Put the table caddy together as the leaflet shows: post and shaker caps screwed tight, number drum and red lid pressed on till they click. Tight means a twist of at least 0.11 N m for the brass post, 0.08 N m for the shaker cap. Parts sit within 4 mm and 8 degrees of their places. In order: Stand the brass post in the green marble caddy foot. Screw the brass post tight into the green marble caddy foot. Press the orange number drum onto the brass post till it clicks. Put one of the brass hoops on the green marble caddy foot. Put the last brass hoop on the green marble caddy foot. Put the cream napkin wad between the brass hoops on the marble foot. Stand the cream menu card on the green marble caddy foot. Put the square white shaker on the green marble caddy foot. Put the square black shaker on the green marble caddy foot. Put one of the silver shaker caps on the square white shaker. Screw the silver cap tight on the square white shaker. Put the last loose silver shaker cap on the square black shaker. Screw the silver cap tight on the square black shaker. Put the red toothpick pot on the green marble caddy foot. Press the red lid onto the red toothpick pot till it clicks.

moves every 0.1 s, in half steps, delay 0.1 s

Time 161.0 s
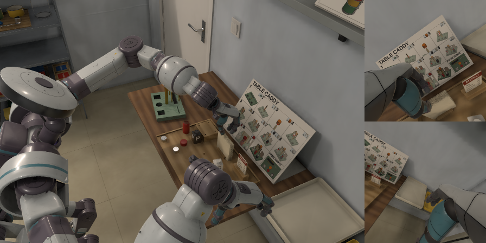C543 R539703368500600500596500527119t521487652i530630654m506630655e448718298 L550749501500600500409500459021t521462653i534421654m509422654e443688572

L497516503t500506500i500495500m500495500
L497528503500502500500t500509500i500492500m500492500
L497536503t500508500i500492500m500492500
L497536503
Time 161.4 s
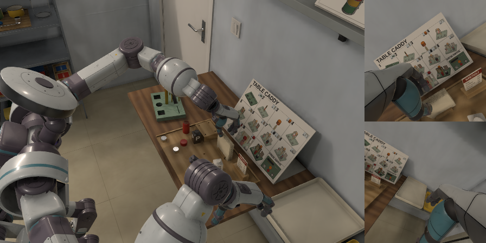C543 R539703368500600500596500527119t521487652i530630654m506630655e448718298 L550754502500600500409500459037t521470653i534414654m509414654e443691573

L499526501e499508504
hold
hold
hold
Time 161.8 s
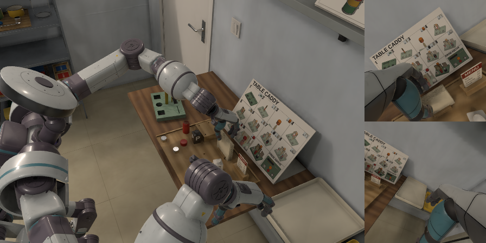C543 R539703368500600500596500527119t521487652i530630654m506630655e448717297 L549757502500600500409500460041t521472653i534411654m509411654e443692574

L500502500
hold
hold
L499496499t500496500i500503500m500503500
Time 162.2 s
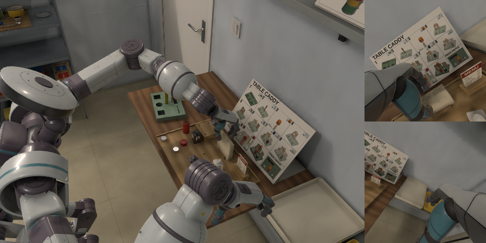C543 R539703368500600500596500527119t521487652i530630654m506630655e448717297 L549757502500600500409500459041t521472653i534411654m509411654e443692573

L497494497t500495500i500505500m500505500
L497496497t500495500
L496498499t500496500i500505500m500505500
Lt500496500i500505500m500505500
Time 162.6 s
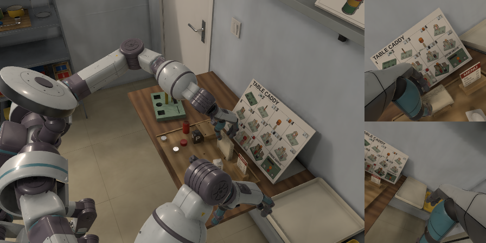C543 R539703368500600500596500527119t521487652i530630654m506630655e448717297 L549757502500600500409500460030t521467653i534417654m509417654e443692574

L500500500i500505500m500505500
Lt500497500i500505500m500505500
Lt500496500i500505500m500505500
Lt500496500i500505500m500505500
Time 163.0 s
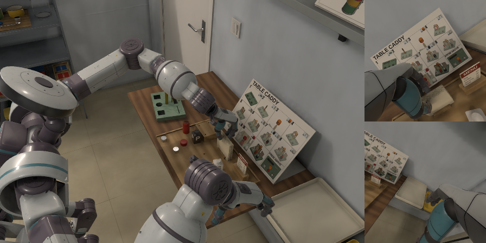C543 R539703368500600500596500527119t521487652i530630654m506630655e448717297 L549757502500600500409500459020t521463653i534423655m509423655e443692574

Lt500500499i500501500m501500500
L497500500t500496499i500501499m500501499
Lt501492498i499502499m500502498
L500500500t501490498i499504499m499504498
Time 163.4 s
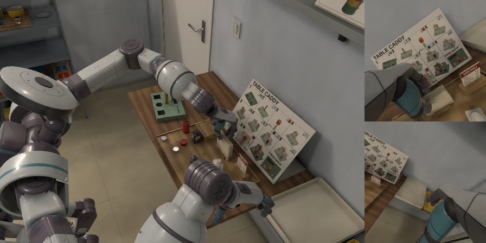C543 R539703368500600500596500527119t521487652i530630654m506630655e448717297 L548757502500600500409500459019t521463653i534424654m509424654e442692574

hold
L500496500i499505499m500505499
L500482500
L497466500
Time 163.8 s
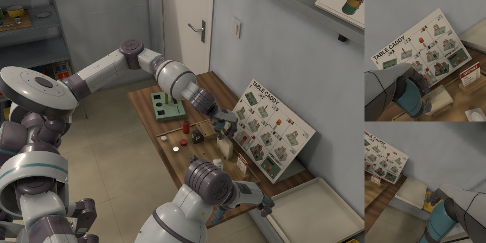C543 R539703368500600500596500527119t521487652i530630654m506630655e448717297 L548755502500600500409500460017t521462653i533424655m509425654e442692574

L493446507t501491498e489472503
L490434518e477464512
L478436543500502500500t500495499i500503499m500502499e461470532
L463442567500504500500m500502499e445478550
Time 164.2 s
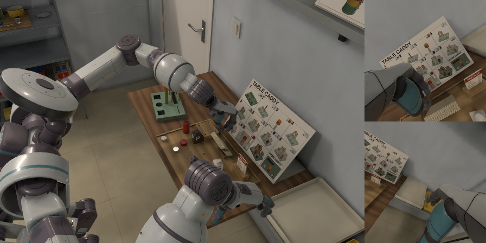C543 R539704367500600500596500527119t521487652i530630654m506630655e449718298 L546743506500600501408501460004t523453651i533429653m509429653e438685577

Re500500500 L508516486500500500500t499505502i501500501m500501501e514510489
Lt499502502i501501501m500502501e541514461
R508510494 Lm500502502
Lt500497501i500504501m500504501
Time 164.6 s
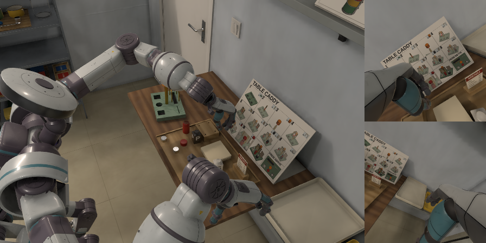C543 R540704367500600500596500527119t521486652i530630654m506630655e449719298 L547745504500600501408500460005t522455653i534430654m509431654e439686575

Lt500496500i500504500m500504500
Li500502500m500504500
Lt499507502i500489503m499507495
Lt499529504i498468505m498515477
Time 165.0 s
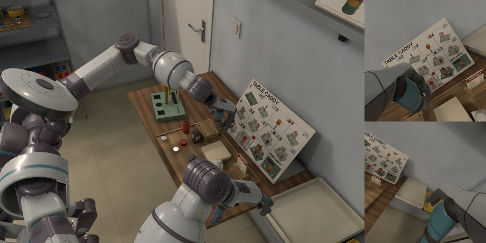C543 R539703368500600500596500527119t521486652i530630654m506630655e449719298 L546745505501600500408501460000t521453654i534430656m509437653e439686575

Lt500541503i492453501m498515455
Lt502542499i490455496m500506453
Lt501532496i493472495m502496466
Lt500522495i495485495
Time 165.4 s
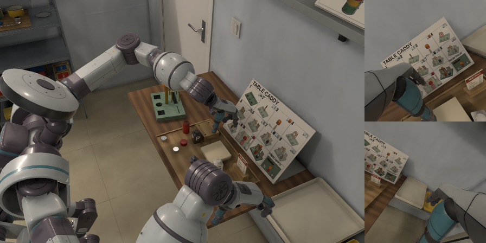C543 R539703368500600500596500527119t521486652i530630654m506630655e449719298 L547745504500600501408501460068t522501655i525377655m508449599e439686575

Lm501497494
hold
Lm500499499
hold
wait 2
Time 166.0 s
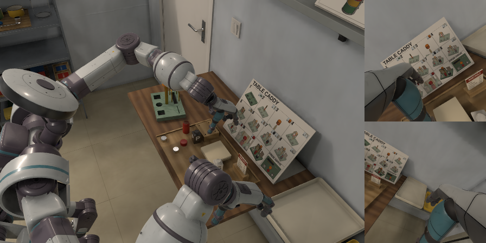C543 R539704368500600500596500527119t521486652i530630654m506630655e449719298 L547745504500600501408501460083t522514652i522376655m509446593e439686575

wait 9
Re491488494 L499488499500510500500e493490507
L497478494500522500500e485486513
L493482490499530499500
L490502487500534500500
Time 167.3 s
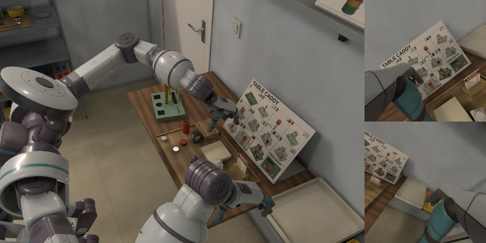C543 R539703368500600500596500527119t521486652i530630654m506630655e448718298 L546742503501600501405501470083t522514652i522376655m509446593e437685577

L494508489500536500500
L494514489499536501500
L494516492497536500500e485518521
L494514492499536499500e489518517
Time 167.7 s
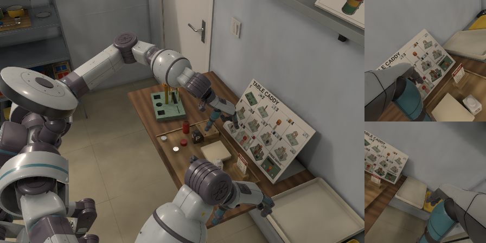C543 R539704368500600500596500527119t521486652i530630654m506630655e448718298 L545744501500600501400500496083t522514652i522376655m509446593e435689581

L494514492499536499500e489522517
Re500498500 L494518492497536500500
L496520496499536501500
L499514496500536500500
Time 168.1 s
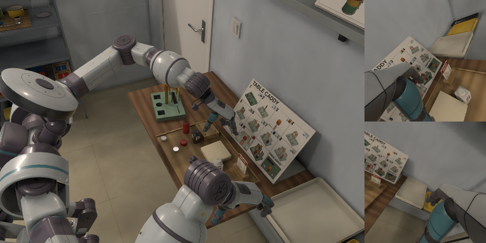C543 R539703368500600500596500527119t521486652i530630654m506630655e448718298 L544748499501600500403501524083t522514652i522376655m509446593e433693584

L494522494499536501500
L496520493497536500500
L497520494499536501500
L499520496500536500500
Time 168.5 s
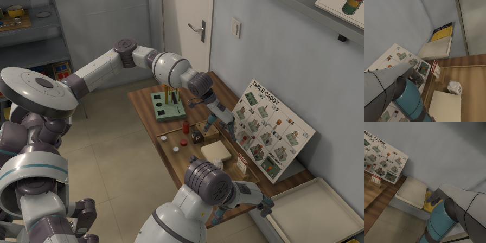C543 R539704368500600500596500527119t521486652i530630654m506630655e448718298 L543752497501600500413501549083t522514652i522376655m509446593e433700585

L499518496500536500500
L500520497499536501500e511532494
L499520496499536501500e510526493
L500520497500536500500
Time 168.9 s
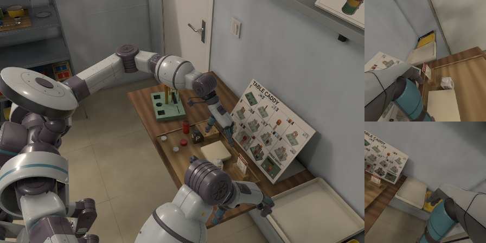C543 R539703368500600500596500527119t521486652i530630654m506630655e448717297 L542756497501600500429501571083t522514652i522376655m509446593e435707585

L500520497500536500500
L499524499499536501500
L500526500500532500500
L501528499501528501500
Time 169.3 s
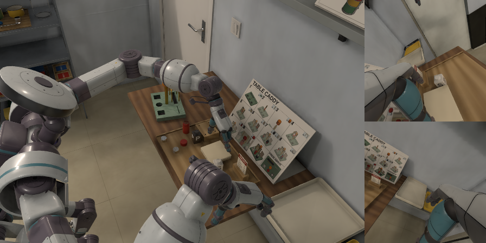C543 R539704368500600500596500527119t521486652i530630654m506630655e448717297 L542760496501600499451501587083t522514652i522376655m509446593e438714582

L500518497501516501500
L499506499500506500500
hold
hold
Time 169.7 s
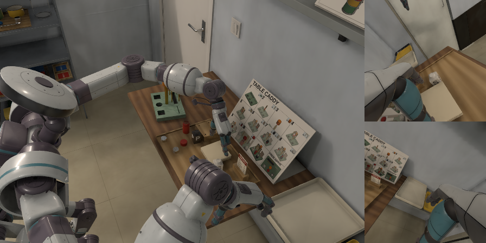C543 R539704368500600500596500527119t521486652i530630654m506630655e448717297 L542763496501600500460501592083t522514652i522376655m509446593e440716581

hold
hold
hold
hold
L500500500
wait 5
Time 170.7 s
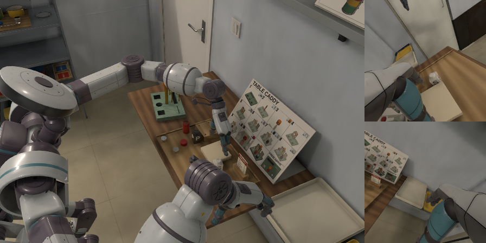C543 R539704368500600500596500527119t521486652i530630654m506630655e448717297 L542763496501600500460501592083t522514652i522376655m509446593e440716581

hold
L500520500e499502501
L499540501
L499552504
L500554506
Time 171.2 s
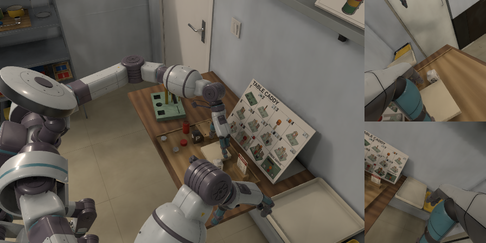C543 R539704368500600500596500527119t521486652i530630654m506630655e448717297 L542770496501600500460501592083t522514652i522376655m509446593e439719581

L499546504501500501500
L499530501
L500516497i499494498
hold
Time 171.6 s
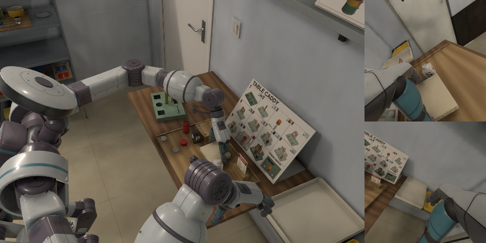C543 R539704368500600500596500527119t521486652i530630654m506630655e448717297 L542778497500600500460500592083t522514652i522375654m509446593e439723581

L500500500
hold
hold
Lt500494502i500502501
Lt500491501i500505501
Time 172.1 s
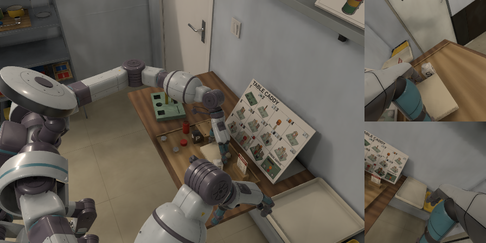C543 R539704368500600500596500527119t521486652i530630654m506630655e448717297 L542778497500600500460500592084t522513652i521371653m509446593e439723581

Li500504501
Lt500495500i500503501
Lt500495500i500505501
Lt500499500i500504501
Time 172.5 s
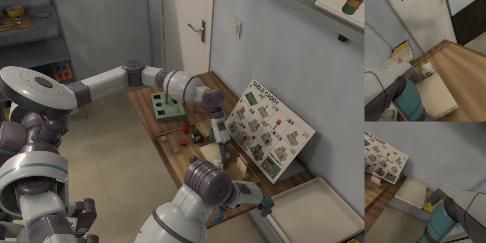C543 R539704368500600500596500527119t521486652i530630654m506630655e448717297 L542778497500600500460500592073t522504653i521376654m509446593e439723581

Lt499496501i500506501m500500499
Lt499491502i500508502m500500496
Lt500487502i500511502
Lm500500496
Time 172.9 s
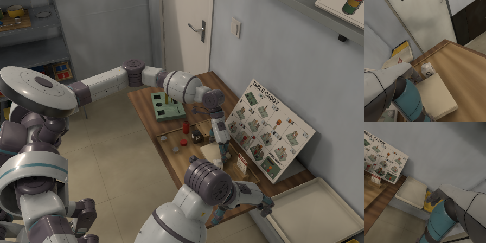C543 R539704368500600500596500527119t521486652i530630654m506630655e448717297 L542778497500600500460500592072t521504653i521378655m509446590e439723581

Lm500500496
Lm500500496
Lm500500496
L500498500e503490500
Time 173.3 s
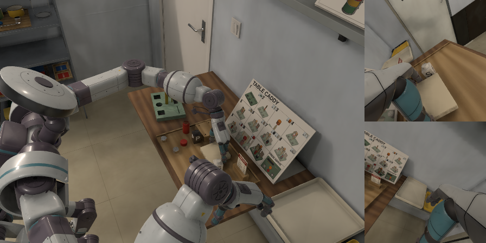C543 R539704368500600500596500527119t521486652i530630654m506630655e448717297 L542778497500600500460500592071t521503654i521379655m509446585e439723581

L500488500m500500496
L500472500
L501456501m500500496
L501444501
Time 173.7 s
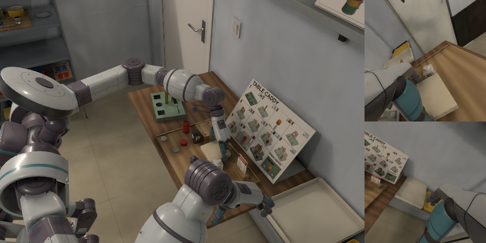C543 R539703368500600500596500527119t521486652i530630654m506630655e448718298 L542772497500600500460500592071t521503654i521379655m509445580e439720581

L500444500t501489501m500499498
L500454497e503474497
L501474499499500501500e503482497
hold
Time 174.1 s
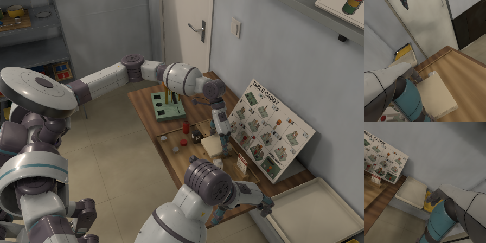C543 R539703368500600500596500527119t521486652i530630654m506630655e448717297 L542762496500600500460500592072t522503653i521379655m509445579e440715580

L500502500
L500500500
L497496500
L489482494
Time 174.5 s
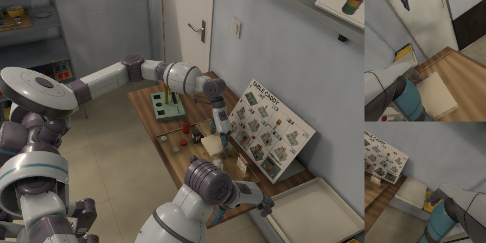C543 R539704368500600500596500527119t521486652i530630654m506630655e448717297 L542763497500600500460500592072t522503653i521379655m509445579e440715580

L477470489
L457472478
L435482464e472484526
L416492451497498500500e468484530
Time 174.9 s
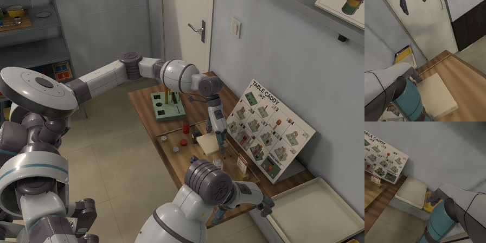C543 R539704368500600500596500527119t521486652i530630654m506630655e448717297 L533758492500600500460500592072t522503653i521379655m509445579e436712584

L410500446e471490527
L426522439497500503500e489506511
L453538437497500503500e503508497
L475566454497500503500
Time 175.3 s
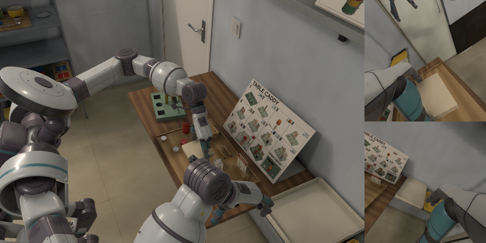C543 R539703368500600500596500527119t521486652i530630654m506630655e448717297 L518761479500600498459501591072t522503653i521379655m509445579e433711587

L491580477
L500578494
L506556500497500500500e501528499
L503530500
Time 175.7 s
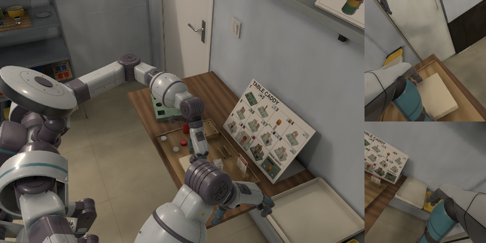C543 R539704368500600500596500527119t521486652i530630654m506630655e448717297 L517776476499600497459502591072t522503653i521379655m509445579e434719586

hold
hold
hold
L501500501
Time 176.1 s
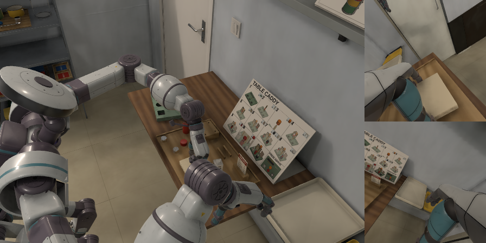C543 R539703368500600500596500527119t521486652i530630654m506630655e448717297 L517777476499600497459502591072t522503653i521379655m509445579e434720586

L501504501
L500508503
L499510501
L500510500
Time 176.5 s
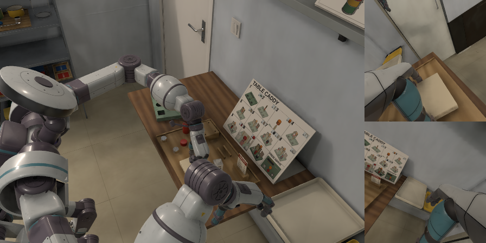C543 R539704368500600500596500527119t521486652i530630654m506630655e448717297 L517779476499600497459503591072t522503653i521379655m509445579e434720586

L500510500
L500510500
L501508499
L501508499
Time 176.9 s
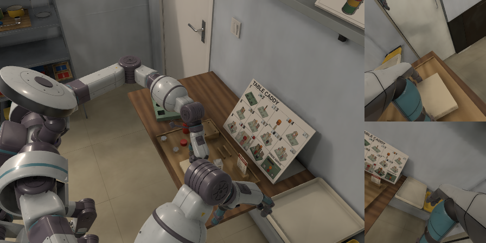C543 R539704368500600500596500527119t521486652i530630654m506630655e448717297 L517781476499600497459502591072t522504653i521379655m509445579e434722586

L500500500
hold
Lt499488502i500509502
hold
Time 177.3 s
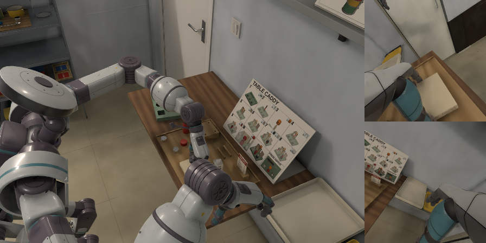C543 R539704368500600500596500527119t521486652i530630654m506630655e448717297 L517781476499600497459502591072t522503653i521378655m509445579e434722586

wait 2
L500500500t500491501i501509502
L500498500t500496501i500504501
Lt500501500i499500500
L499498499503498497500i500499500
L493496496507498487500
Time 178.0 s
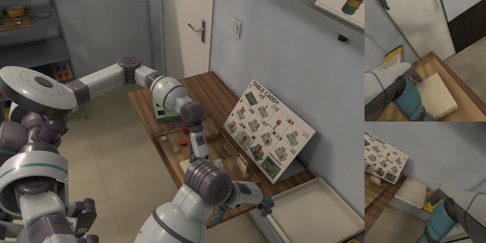C543 R539704368500600500596500527119t521486652i530630654m506630655e448717297 L517781476499600497459502591074t522505654i521377654m509445579e434721586

L484496493511500474500t500501500i501500500
L482496493515500467500t500502500i500499500
L483498492515500467500t500506499i500495498m500501503
L483500492515500467500t500507498m500500507e492482506
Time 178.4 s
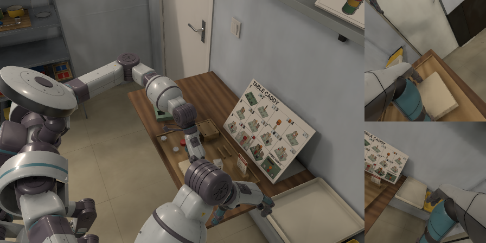C543 R539703368500600500596500527119t521486652i530630654m506630655e448717297 L515780475518598506458502591077t522507653i521375654m509445579e431717589

L483502492517500469500m500500507e493488507
L483500492517500469500m500500508e496502504
L482502493515502467500m500500507e494512506
L483500492517502466500t500501500m500501506
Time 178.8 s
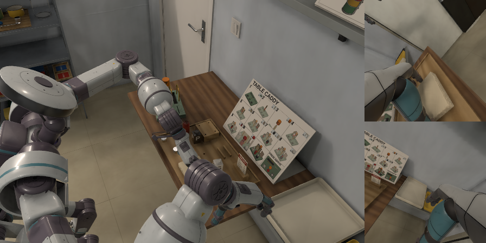C543 R539704368500600500596500527119t521486652i530630654m506630655e448717297 L512780474540590517459501591085t521513652i521371652m509445588e430717590

L483502492517500466500m500500503
L484504490515500467500
L486504492515500470500
L490502496510500482500
